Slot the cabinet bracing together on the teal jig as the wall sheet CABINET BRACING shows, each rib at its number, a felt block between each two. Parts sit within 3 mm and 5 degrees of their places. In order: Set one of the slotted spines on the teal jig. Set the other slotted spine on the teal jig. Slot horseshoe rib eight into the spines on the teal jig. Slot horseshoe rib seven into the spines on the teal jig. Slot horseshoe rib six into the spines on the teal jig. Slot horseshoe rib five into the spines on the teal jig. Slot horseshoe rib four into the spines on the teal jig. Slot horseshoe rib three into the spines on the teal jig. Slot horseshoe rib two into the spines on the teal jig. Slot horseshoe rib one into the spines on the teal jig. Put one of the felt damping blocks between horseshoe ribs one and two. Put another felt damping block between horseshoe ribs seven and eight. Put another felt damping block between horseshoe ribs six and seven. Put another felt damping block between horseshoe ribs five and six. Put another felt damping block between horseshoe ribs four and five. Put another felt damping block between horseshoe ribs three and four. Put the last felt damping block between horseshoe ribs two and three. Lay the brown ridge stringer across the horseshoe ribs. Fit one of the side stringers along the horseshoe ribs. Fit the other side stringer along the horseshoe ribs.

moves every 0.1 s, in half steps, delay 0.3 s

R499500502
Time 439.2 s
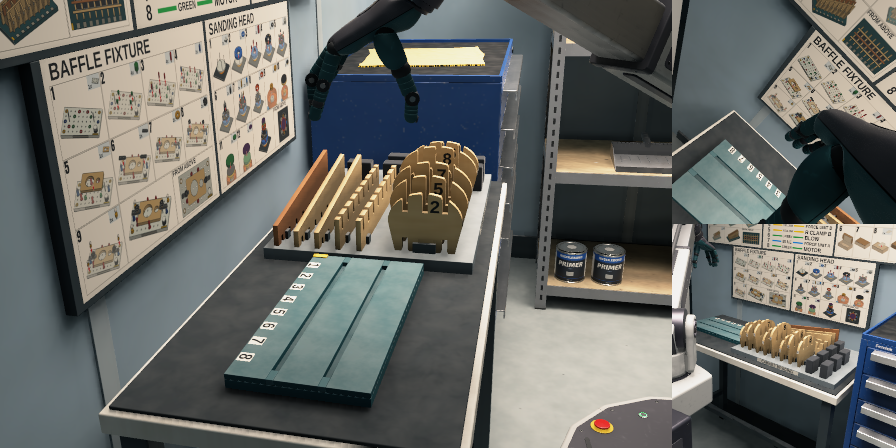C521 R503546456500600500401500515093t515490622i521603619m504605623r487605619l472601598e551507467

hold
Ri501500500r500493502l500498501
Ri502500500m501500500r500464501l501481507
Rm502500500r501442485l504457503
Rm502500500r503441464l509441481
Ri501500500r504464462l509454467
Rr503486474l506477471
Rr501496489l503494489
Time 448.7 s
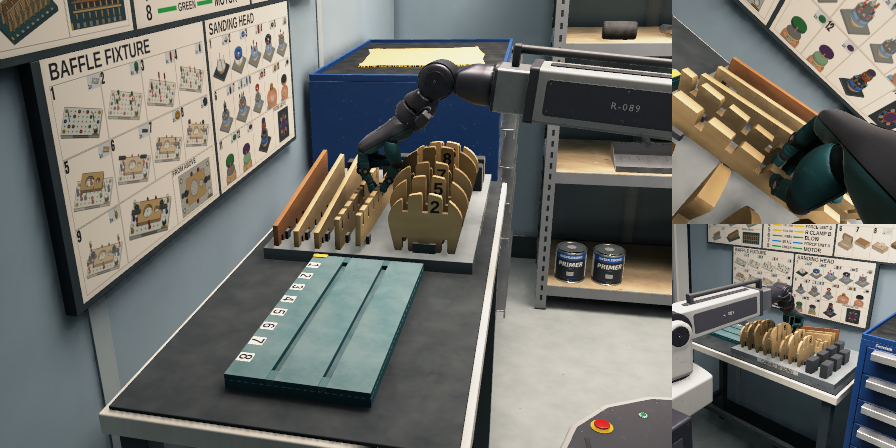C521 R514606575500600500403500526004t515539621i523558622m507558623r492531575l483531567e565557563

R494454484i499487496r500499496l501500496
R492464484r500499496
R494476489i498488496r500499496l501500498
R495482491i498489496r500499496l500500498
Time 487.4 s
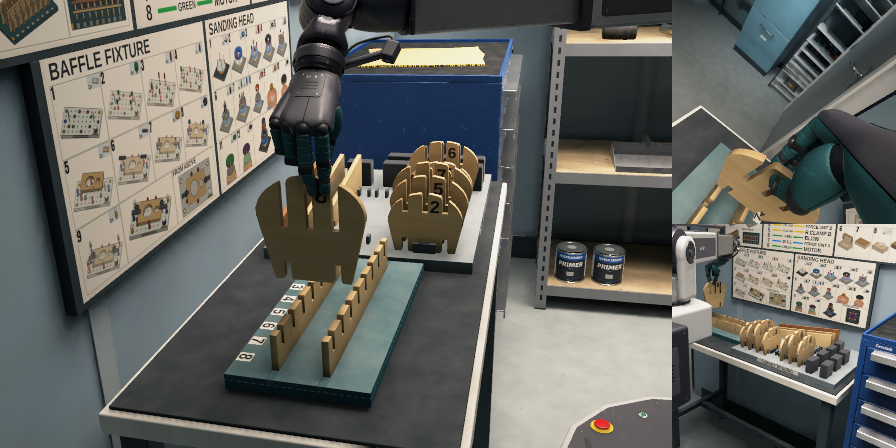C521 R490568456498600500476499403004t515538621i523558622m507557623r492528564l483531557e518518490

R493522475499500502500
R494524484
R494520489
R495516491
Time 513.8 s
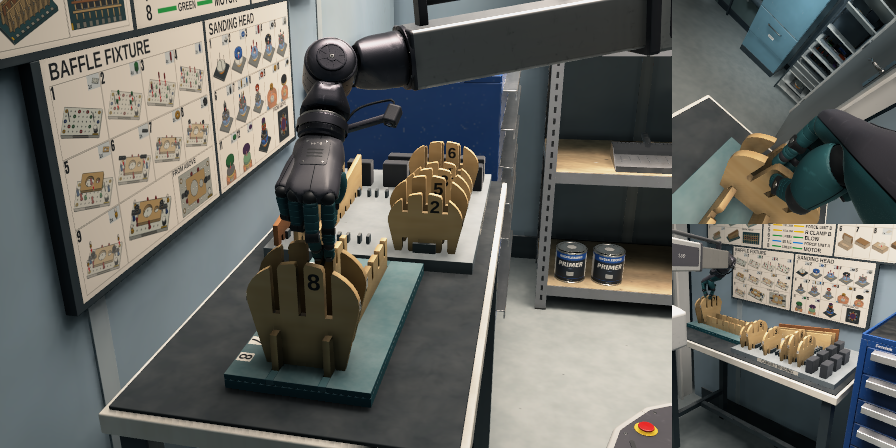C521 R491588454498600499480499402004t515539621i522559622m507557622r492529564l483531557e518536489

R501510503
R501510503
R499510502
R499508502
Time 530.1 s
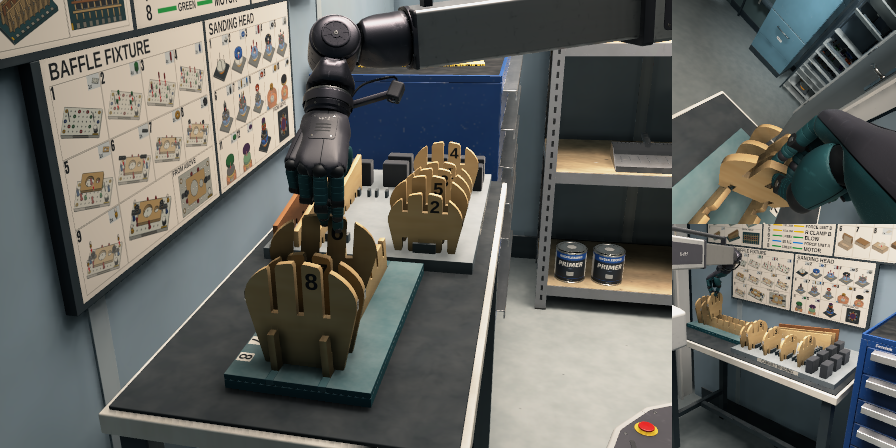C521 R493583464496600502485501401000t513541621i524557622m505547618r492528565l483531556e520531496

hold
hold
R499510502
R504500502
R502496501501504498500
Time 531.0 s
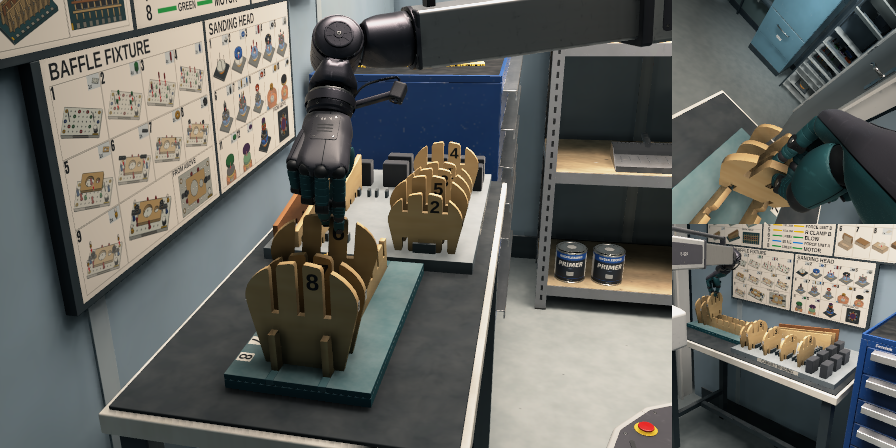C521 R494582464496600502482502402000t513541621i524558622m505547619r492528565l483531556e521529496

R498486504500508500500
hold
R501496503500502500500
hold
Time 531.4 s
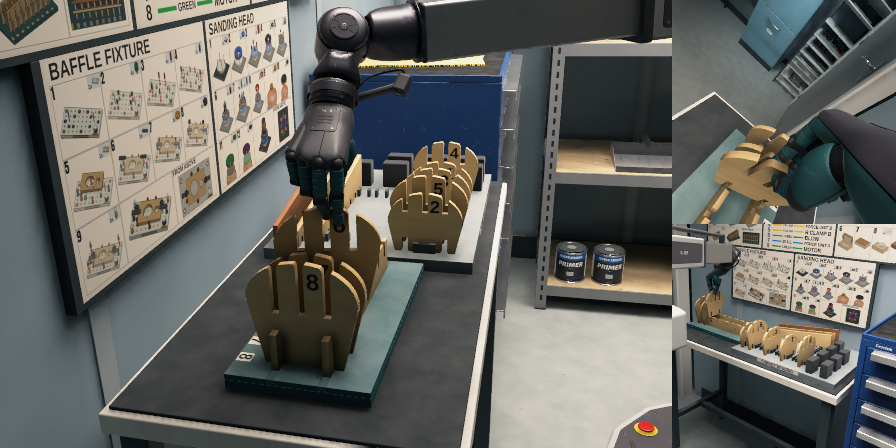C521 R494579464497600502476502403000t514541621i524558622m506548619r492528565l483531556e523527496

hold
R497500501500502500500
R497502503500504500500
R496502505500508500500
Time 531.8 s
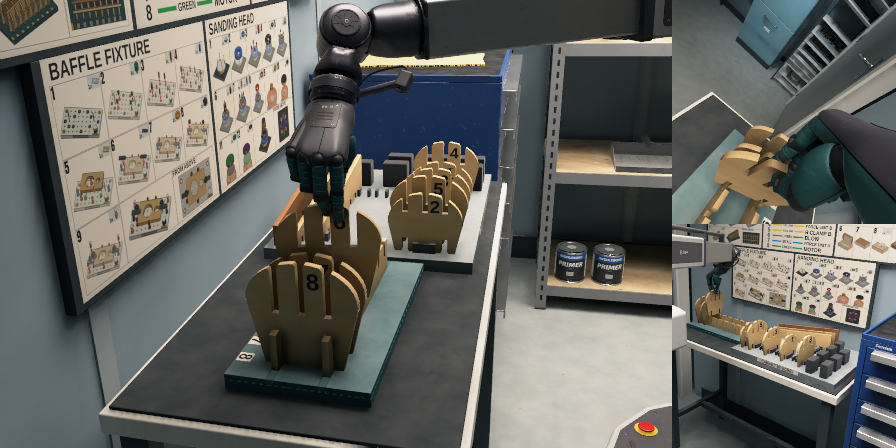C521 R494579464497600503475502403000t514541621i524558622m506548619r492528565l483531556e523527496

R493502506499512502500t503518491m499495497
R493502506499512502500
R495502507500512500500
R495502507500512500500
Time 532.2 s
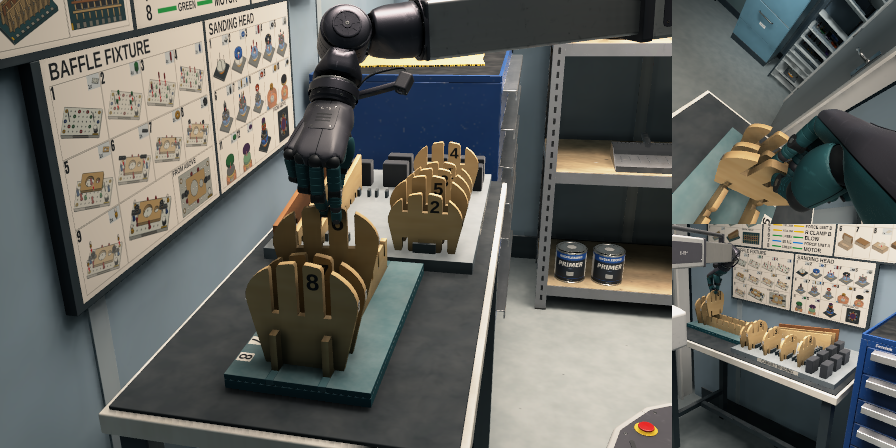C521 R493580465497600503469502405000t513541621i524558622m505548619r492528565l483531556e524527496

R496504505499510502500
R497502503499508502500
R497502501
R499500502500502500500
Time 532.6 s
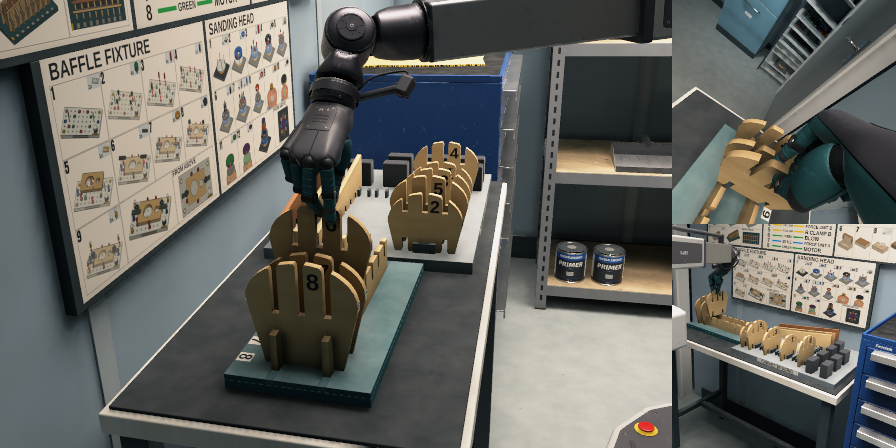C521 R491580466497600503461501408000t512541621i524558622m504547618r492528565l483531556e525528496

hold
hold
hold
R499498502499492497500
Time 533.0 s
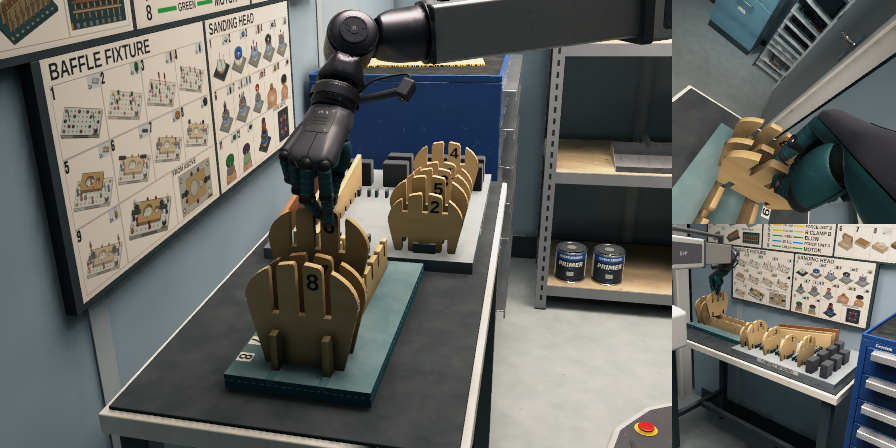C521 R491581466497600503459501409000t512541621i524558622m504547618r492528565l483531556e526528496

R500496504498488495500
R500498504500492496500
hold
R500502500
R502504501
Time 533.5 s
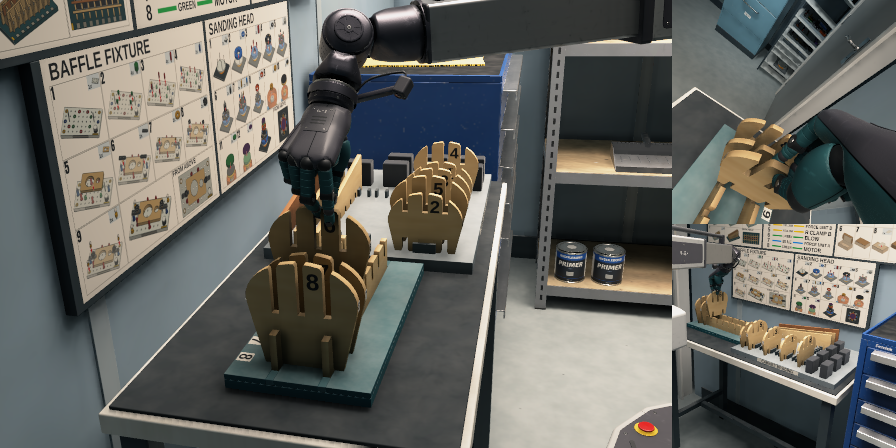C521 R491580466499600502464501407000t512541621i524558622m504547618r492528565l483531556e523528497

R501506503
R498506504
hold
hold
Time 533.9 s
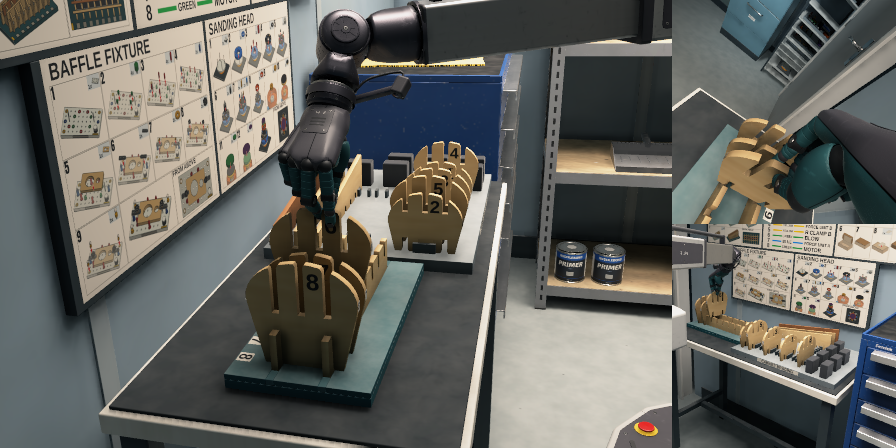C521 R492581466499600502464502407000t512541621i524558622m504547618r492528565l483531556e523529497

hold
R500500500
R501500498
R501504498
R502508501t505518492i498491497m501495497
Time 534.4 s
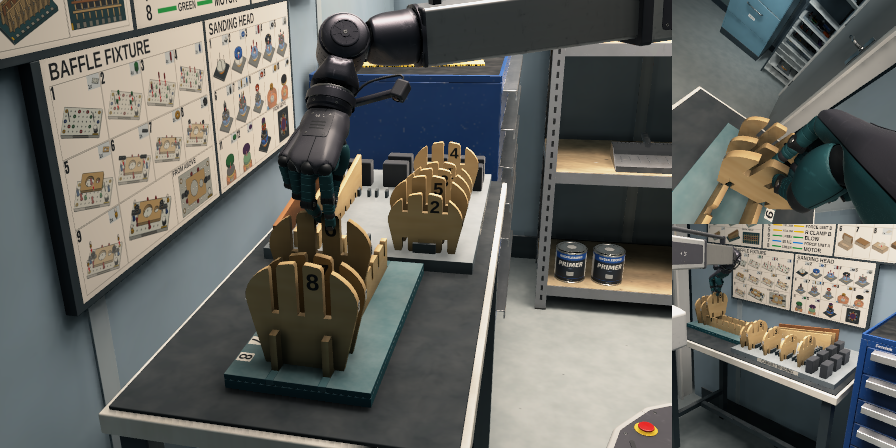C521 R491582466499600502464502407000t512541621i524558622m504547618r492528565l483531556e523530497

R501514503
R501516503i498489497m500494497
R499512502
R500508500
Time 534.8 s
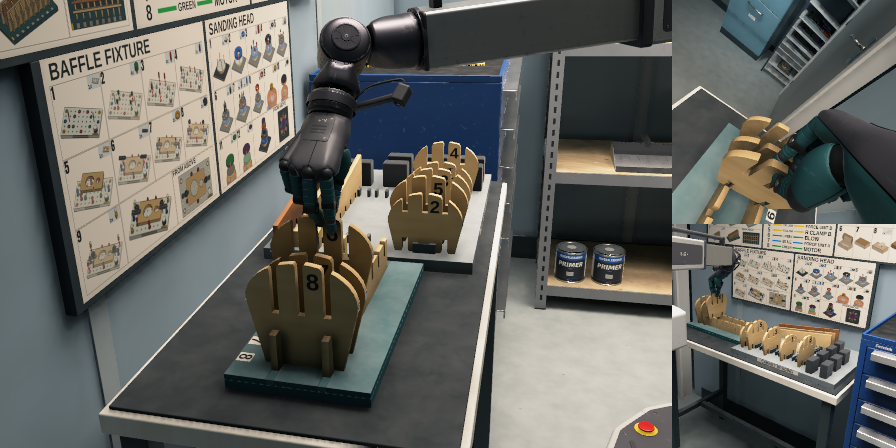C521 R492584466499600502464502407000t514541621i524559622m506547618r492528565l483531556e523531496

R500506500
hold
hold
R501498503t501519492i498490497
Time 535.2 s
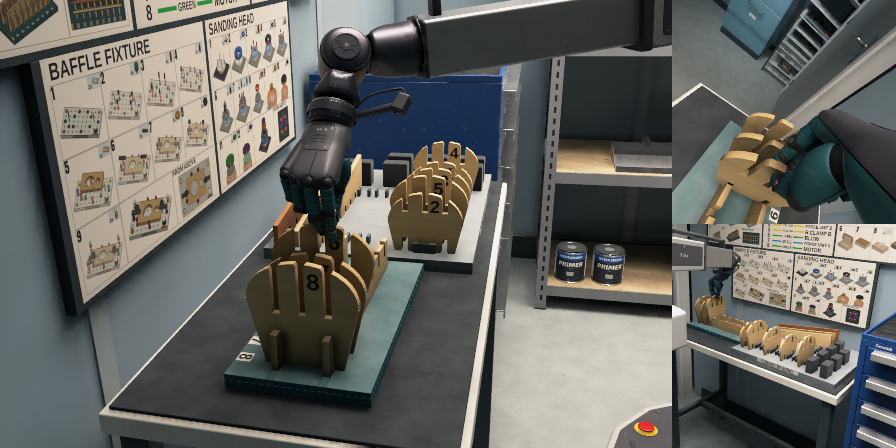C521 R492587465499600502464502407000t515541621i524558622m507546619r492528565l483531556e523533496

hold
R497498503499506497500
R494498504497510497500
R496500505499506497500
R499502502
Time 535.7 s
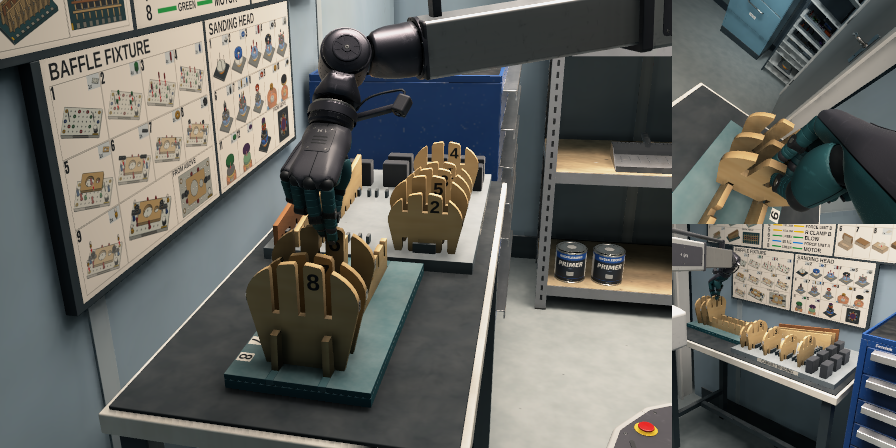C521 R492587465499600502464502407000t515541622i524558622m507546619r492528565l483531556e523533496

R500504500
R499506502
R499506502
R499504502
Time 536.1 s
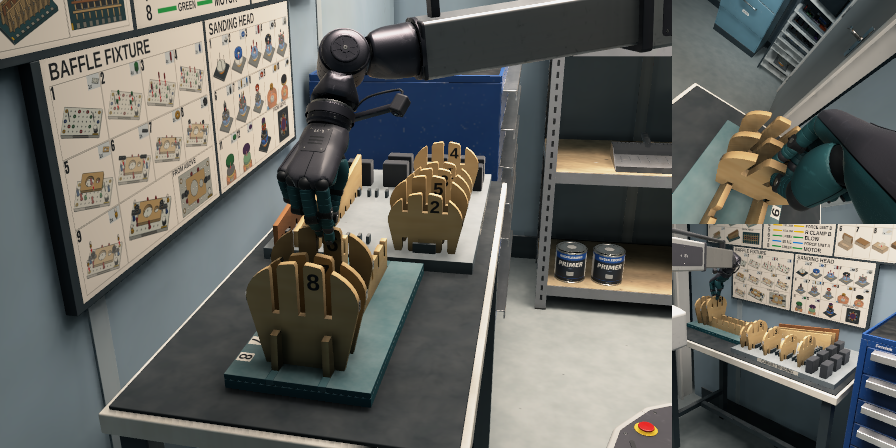C521 R491587466501600502460502408000t514541622i524558622m507547619r492528565l483531556e523534496

hold
Ri498491497m498493496
hold
hold
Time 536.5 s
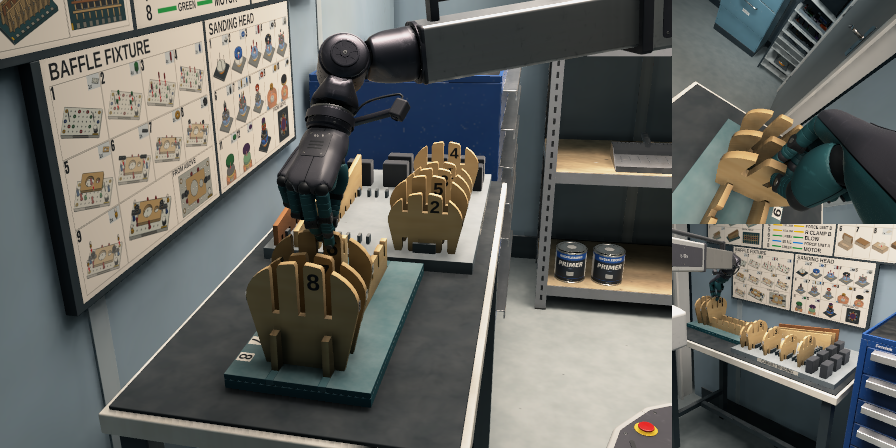C521 R491588466501600502460502408000t515541622i524558622m507546619r492528565l483531556e523535496

R501502503
R501506503
R499506502
R499506502
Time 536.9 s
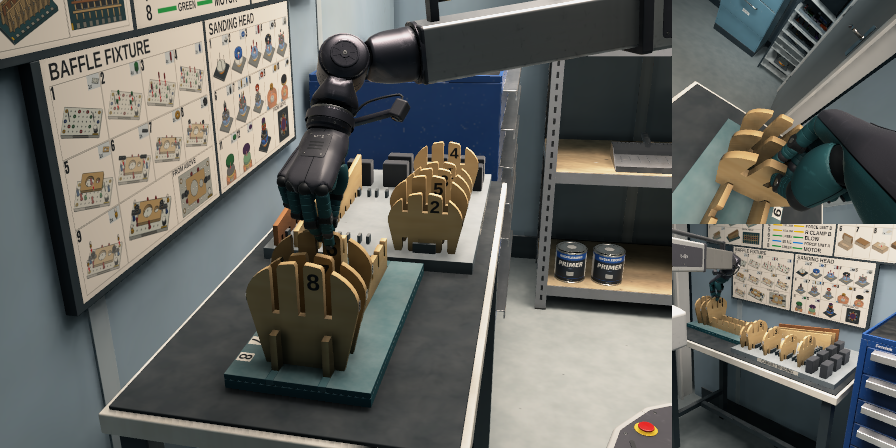C521 R491589466501600502460502408000t514541622i524558622m506546619r492528565l483531556e523535496

R499508502
R498510504
R498512504
R499510502
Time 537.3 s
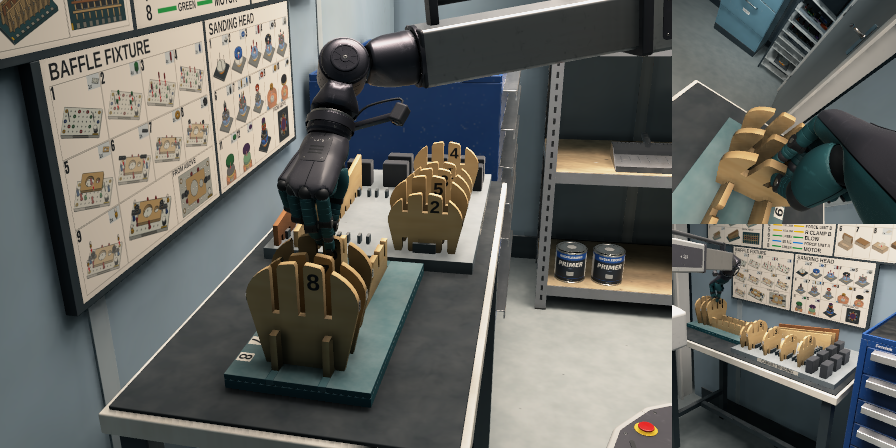C521 R491590466501600502460502408000t514541622i524558622m506546619r492528565l483531556e523537496

R499508502
R499506502
R499506502
R499506502t500519491i498492498m498492495
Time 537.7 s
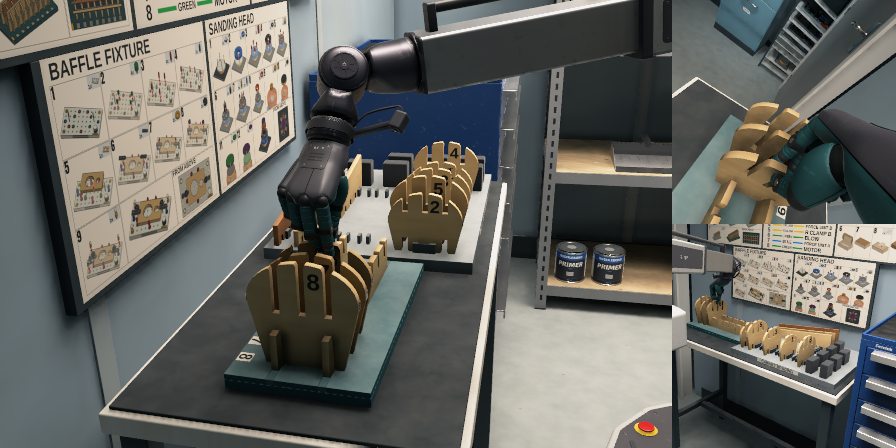C521 R491593466501600502460502408000t514541622i524558622m506546619r492528565l483531556e522539496

hold
hold
Rt500514494i499494499m499494497
R498504504t500505498i500498499m499498499r500500499
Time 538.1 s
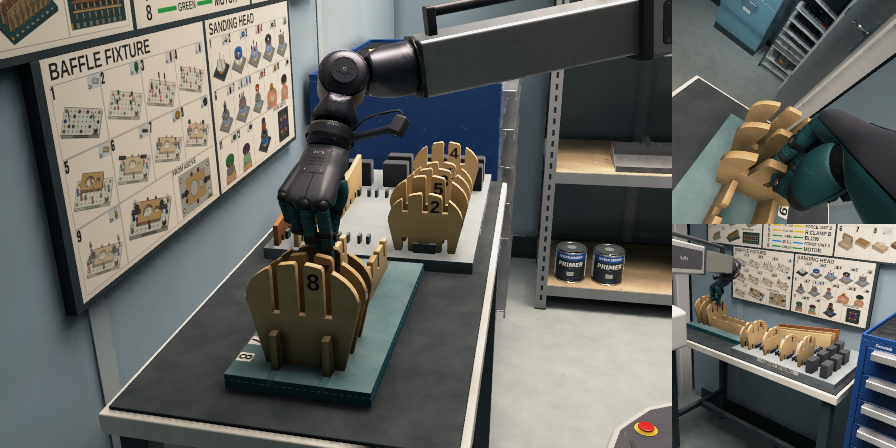C521 R491594466501600502460502408000t514541622i524558622m506546619r492528565l483531556e522540496

Rt501500500i500501500m501501500r500500499l500500499
Rt502500500r499500500l500500499
Rt501499500i500501500m501502500r499500500l500500501
Ri500501500m501502501r501500500l500500501
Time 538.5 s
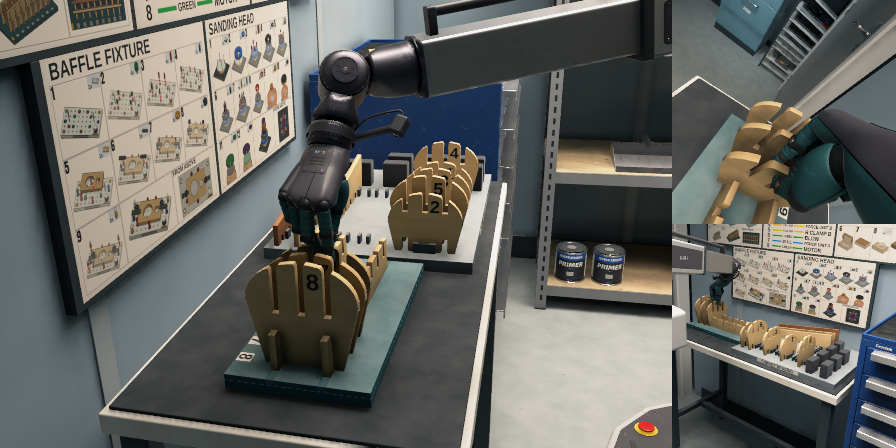C521 R491594466501600502460502408000t513540622i524559622m505546618r492528565l483531556e522540496

Rt500497500i500503501m501505501r501500500
Rt500492500i500507501m502514503r500500503l500500502
Rt501492500m502520504l500500508
Ri500503500m500521505r499502509l500500510
Rt501498500m500521506r500501504l500501509
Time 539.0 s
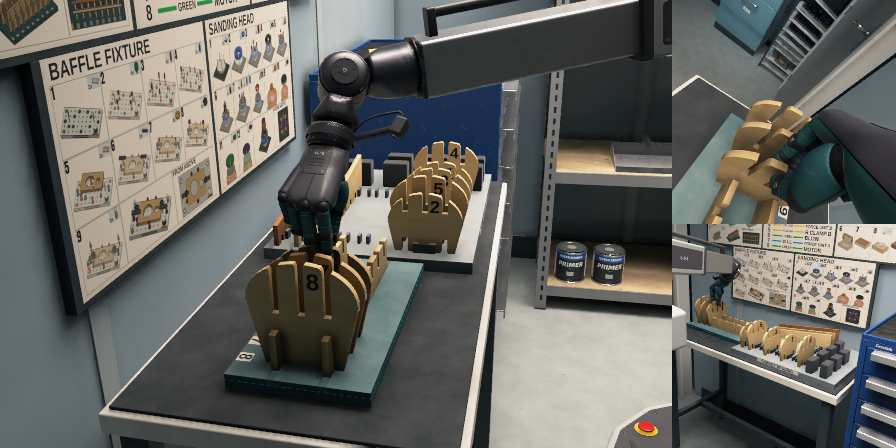C521 R491594466501600502460502408003t514537622i524562623m506548618r492528565l483531556e522540497

Rm499520505r500502505l500501505
Ri500499500m498518505r500501503l500501504
Ri500499500m498509502r500501503
Ri500498500m499500501r500501502
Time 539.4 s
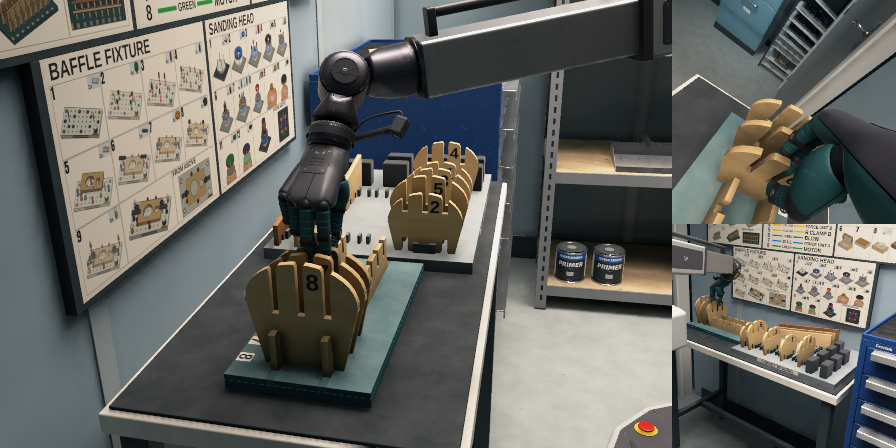C521 R491594466501600502460502408020t515530622i524567623m507563621r492530573l482531566e522540497

Rm500497500l500501502
Rm500496500
Rm500496500
R500494504m501496500l500500501
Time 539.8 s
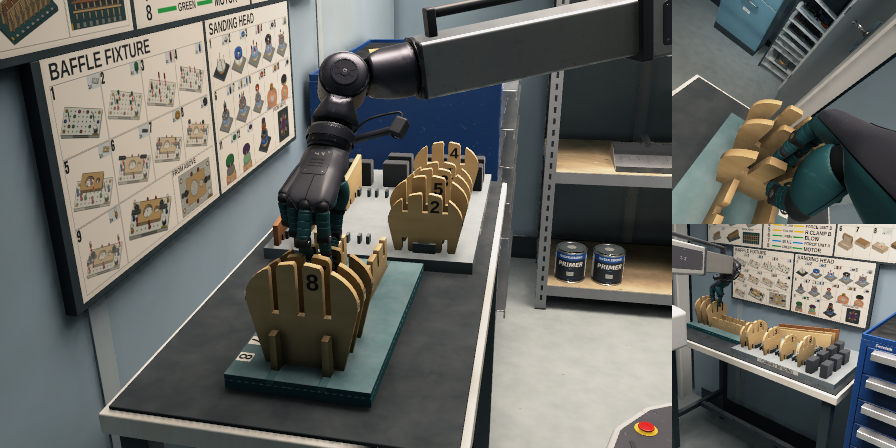C521 R491594466501600502460502408024t515530622i524565623m505572624r492531577l482532569e522540497

R501488507m501496499
R502480505m501497499
R503472503
R501462503
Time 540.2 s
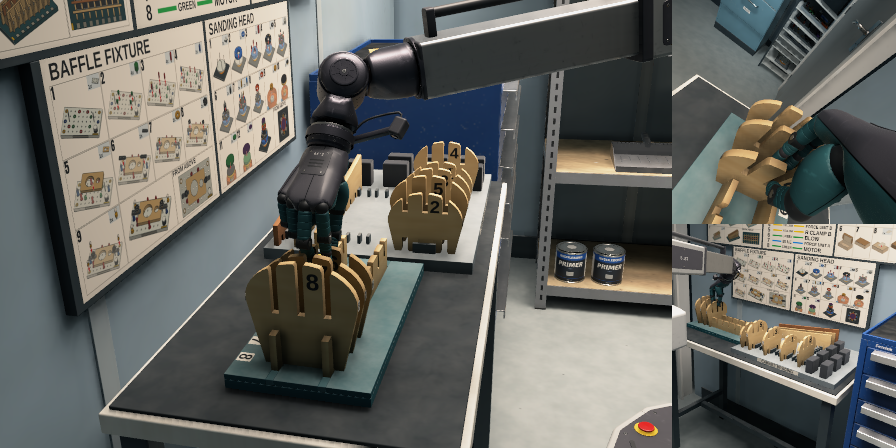C521 R491594466501600502460502408021t515530622i524565623m506567624r492532578l482532570e522539497

R501456507
R510462517
R522474531
R537488550498496499500
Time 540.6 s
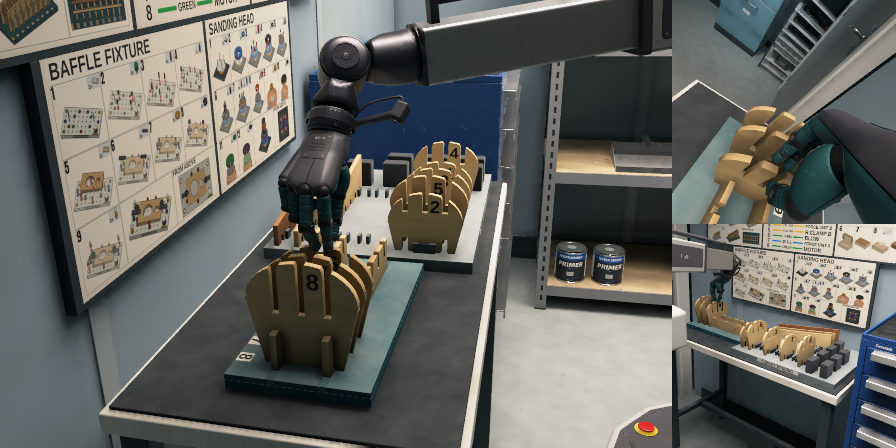C521 R491587467501600502460502408020t515530622i524565623m506565623r492532578l482532570e523532498

R547498568498494499500
R551502580500494500500
R555500582500494500500
R555498582
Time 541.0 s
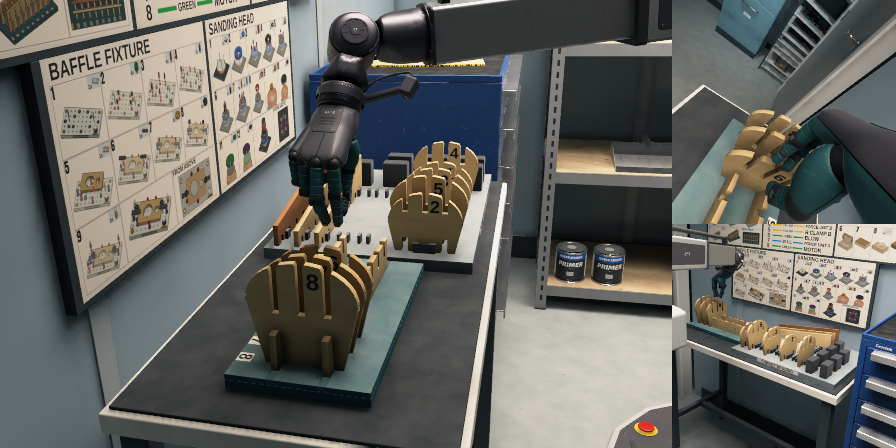C521 R497582475501600501462501408020t515530622i524565623m506565623r492532578l482532570e530530507

R553496579501496498500
R556496582501494498500
R556496584500494500500
R552498583500494500500
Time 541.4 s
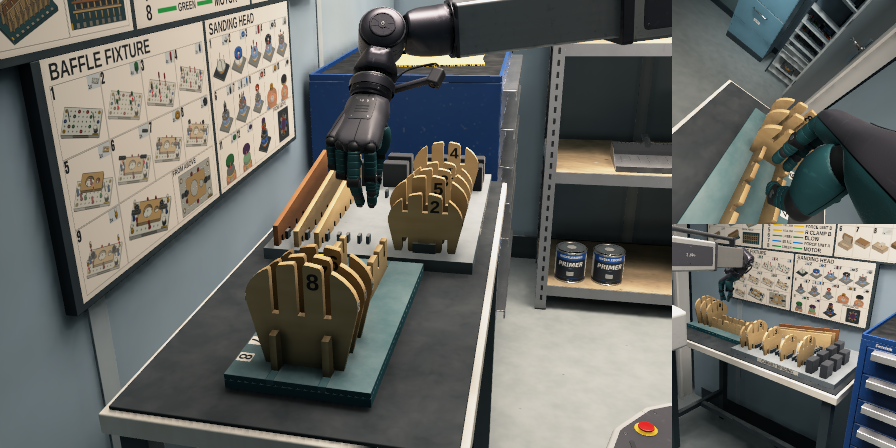C521 R509582493500600501465501406020t515530622i524565623m506565623r492532578l482532570e542529523

R550502582501494498500
R551504580501494498500
R552502576501494498500t500499500i500501500m500501500
R554502577501494498500
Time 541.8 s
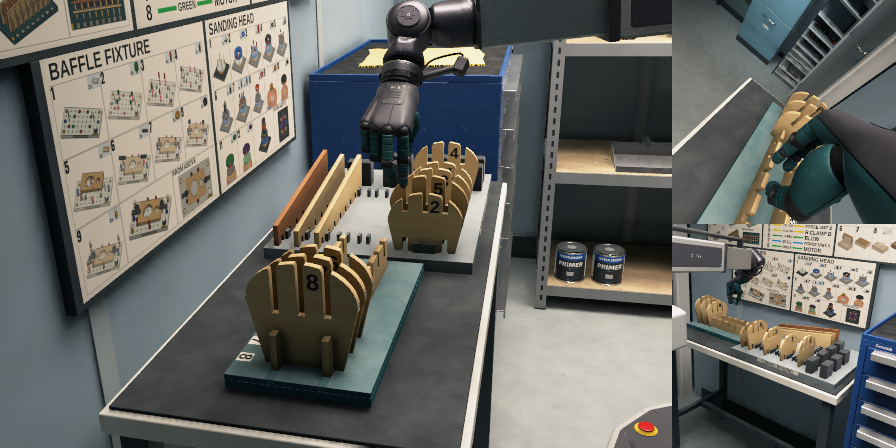C521 R521581511499600500469500405020t515530622i524565623m506565623r492532578l482532570e553529538

R553506575499494497500
R539514566
R523520558
R511522546
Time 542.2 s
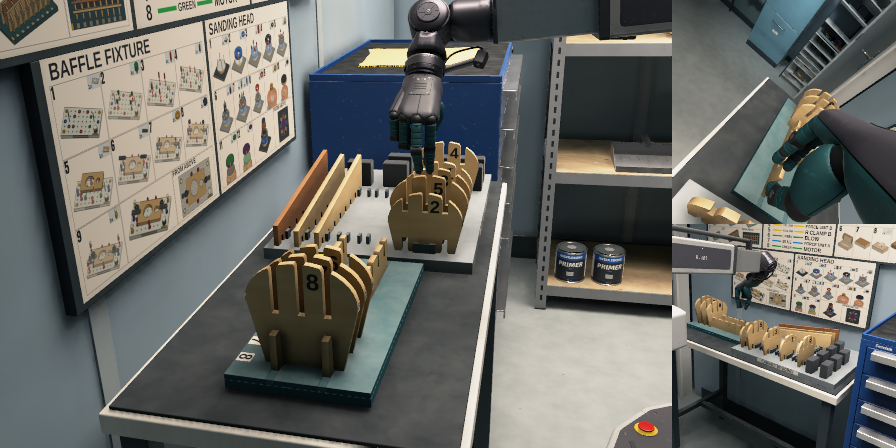C521 R533582528499600500473500404021t515530622i524565623m506566623r492532578l482532570e563530552

R505520539
R503514529
R502510520
R500506511
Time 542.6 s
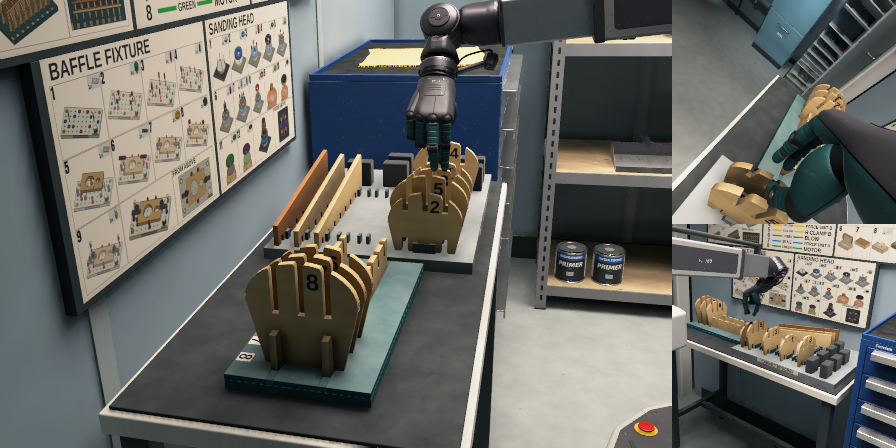C521 R538586539500600499474499404021t515529622i524566623m506566623r492532578l482532570e566533561

hold
hold
hold
hold
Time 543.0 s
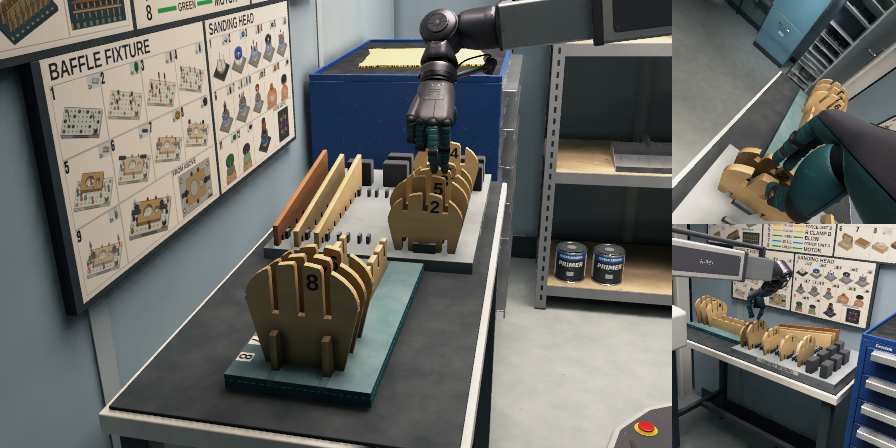C521 R539588543500600500474500403021t515529622i524566623m506566623r492532578l482532570e566535563

hold
R498500499
hold
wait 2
R498508504
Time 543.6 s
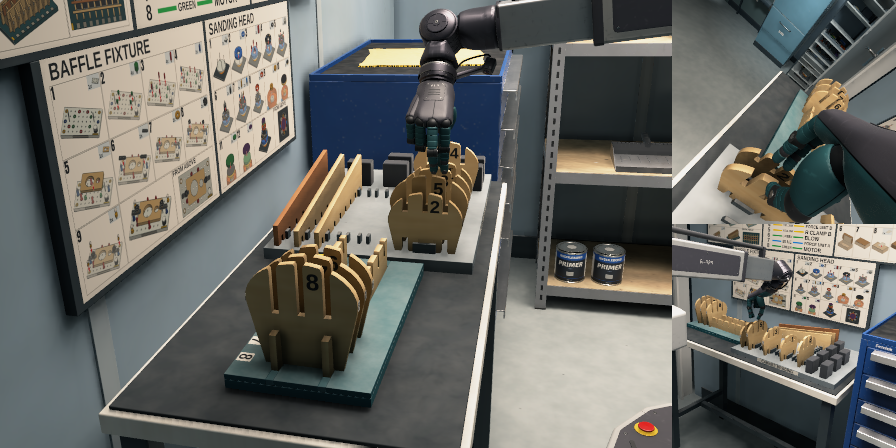C521 R539588543500600500474500403021t515529622i524566623m506566623r492532578l482532570e565535563

R496516505502498501500
R496520505
R497524503
R498524504
R499522502
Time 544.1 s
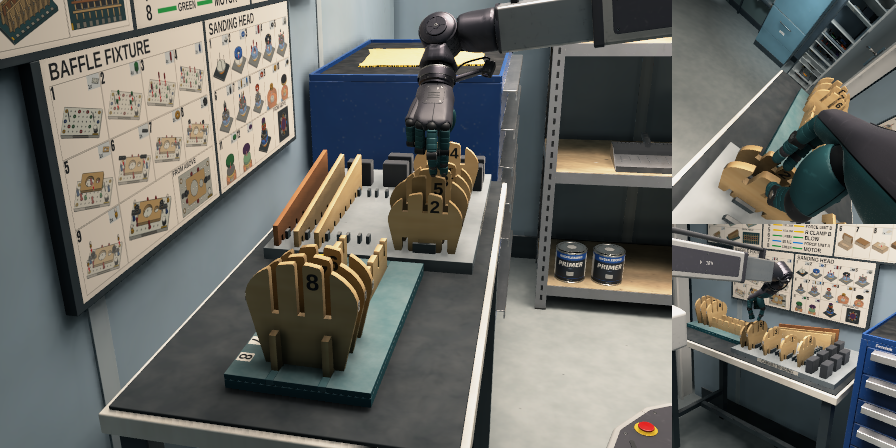C521 R538590543500600501475501403021t515529622i524566623m506566623r492532578l482532570e565537563

R499516502
R499510502
hold
R499502502
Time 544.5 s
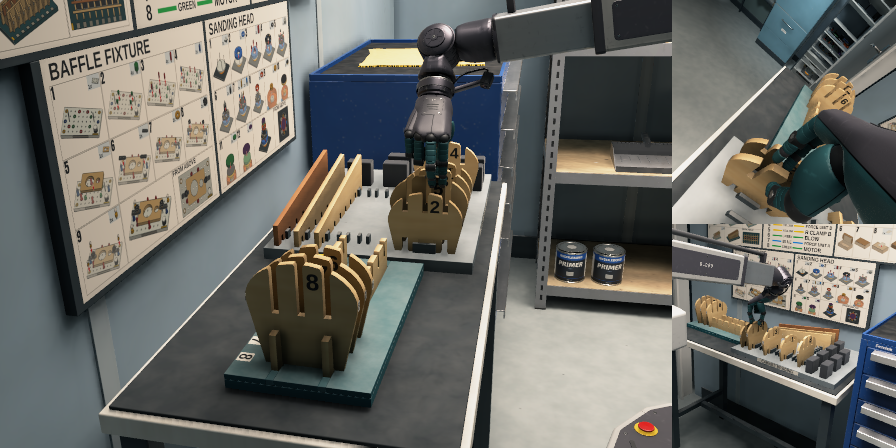C521 R538595543500600501475501403021t515529622i524566623m506566623r492532578l482532570e565541564

hold
hold
R501500498
R502500496
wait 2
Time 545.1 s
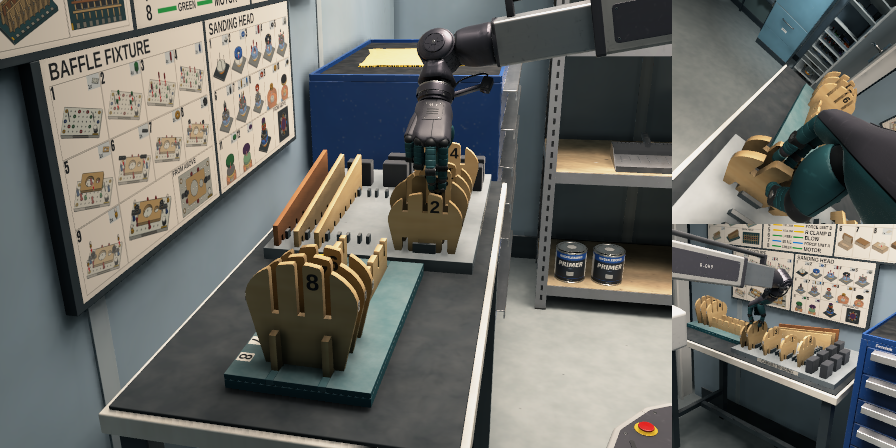C521 R538596544500600501475501403021t515529622i524566623m506566623r492532578l482532570e565541564

hold
Rt500504500i500496500m500496500
Rt500505500i500494499m500494500
Rt500505500m500494500
Rt500505500i500496499m500494500
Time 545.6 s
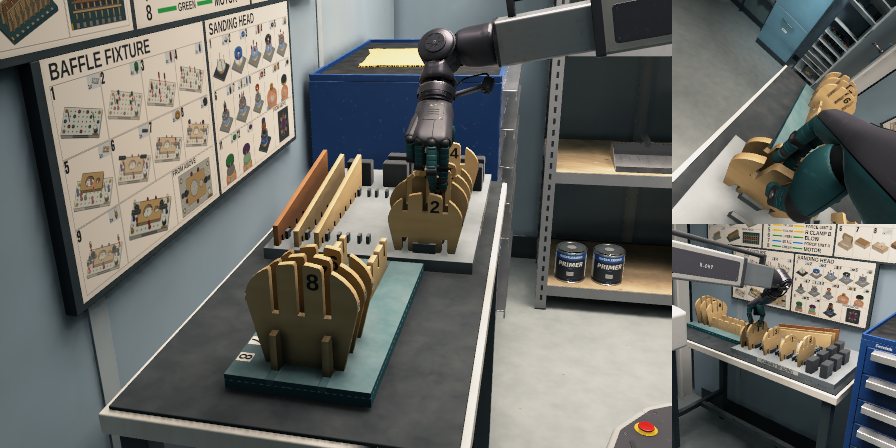C521 R538596543500600501475501403020t515530622i524565623m506565623r492532578l482532570e565541563

Rt500504500i500499500m500494500
Rt500504500m500494500
Rt500499500m500499499
Ri500497499
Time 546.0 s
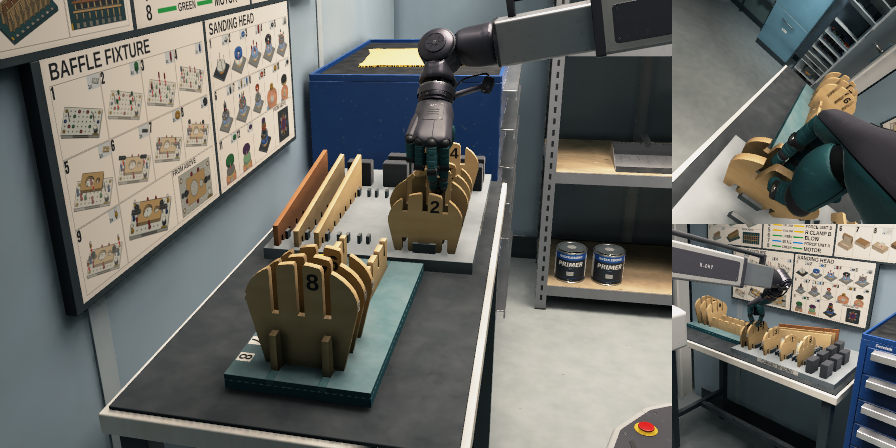C521 R538596543500600501475501403008t515536622i524559622m506558624r492532578l482532570e565541563

Rt500500499i500495499
Ri500497499
Rt500503499i500505501m500498500
Rt501512497i499502501m499495499r500499499l501500499
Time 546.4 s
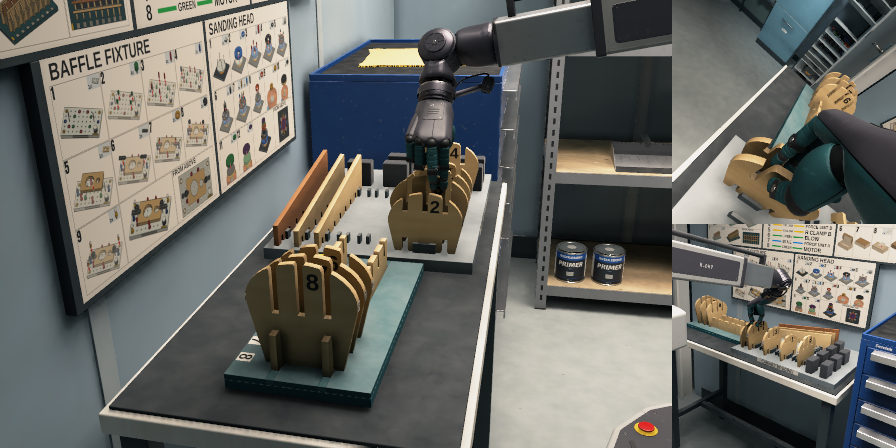C521 R538596543500600501475501403008t515534622i524557622m507557623r492532578l482532570e565541563

Rt502519493i498497499m499491496r500499496l501499496
Rt503522491i498492498m499487494l502499496
Ri499492498m499486493r500499496l502499496
Rt502519492r500499496l501500496
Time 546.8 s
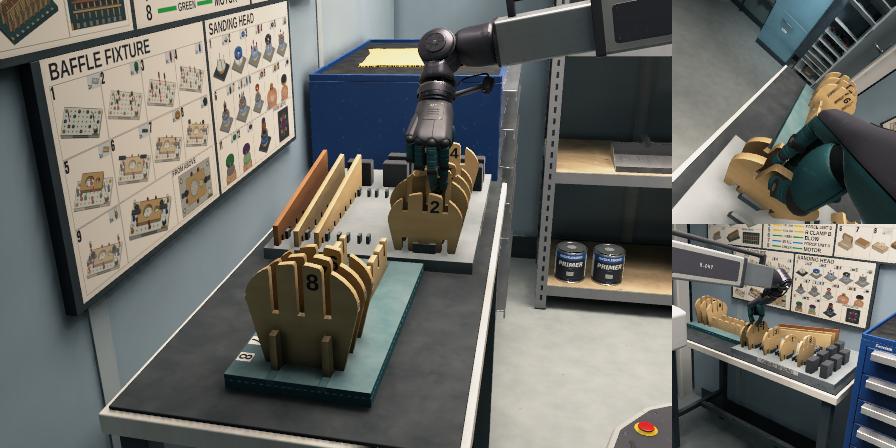C521 R538596543500600501475501403005t515538622i523559622m506557624r492531577l482532569e565541563

Rr500499496l501499496
R500496500i499494498r500499496l501499496
R500490500t502520491r500499496l501500496
R500482500r500499496
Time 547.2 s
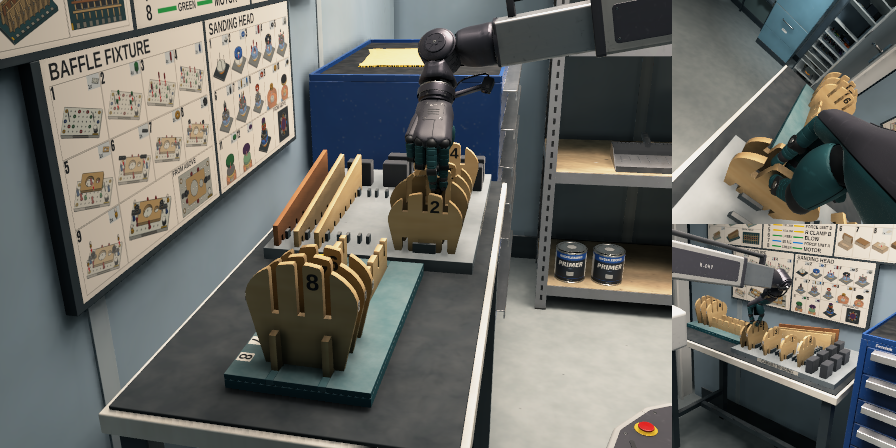C521 R538596543500600501475501403004t515538622i523557622m506557623r492530572l483531563e565541563

R500474500r500499496l500500498
R498466499r500500496l500500498
R496458500
R486450503
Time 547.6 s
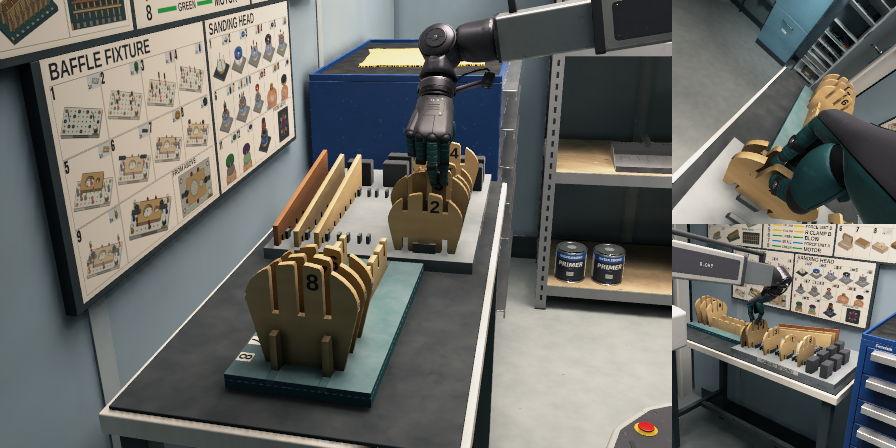C521 R538592543500600501475501403004t515538622i523557622m506557623r492528567l484531559e565538563

R471444507t502519491r500500497
R454442507
R441444506
R436454492
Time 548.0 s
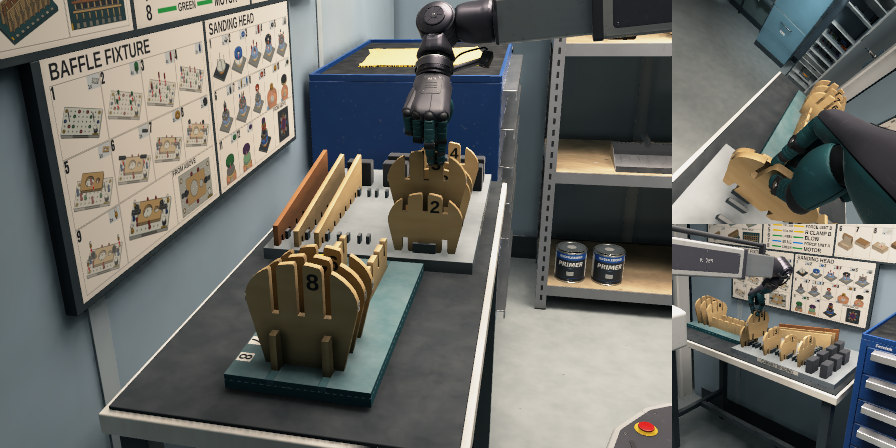C521 R535582543500600501475501403004t515538622i523558622m506556623r492529565l483531557e562529563

R436470473
R440486451
R448496437
R452500428
